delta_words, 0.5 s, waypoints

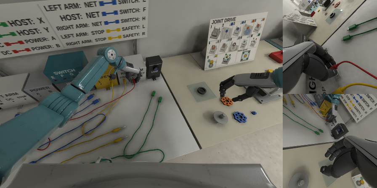R 356 374 250, 0 100 0, -77 0 64, 28, tips 16 26 125, 24 68 125, 6 69 125. L -45 495 439, -1 100 5, -96 1 -28, 8, tips 15 -36 124, 23 -58 125, 7 -59 125. Base. Head 0 55. Camera 547, 0 82 57, 100 0 0

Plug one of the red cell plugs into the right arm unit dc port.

R right 0 open 1t500500500i500500500m500500500 L left 2 away 8 tipaway 0 close 8t501480492i498510496m499510496
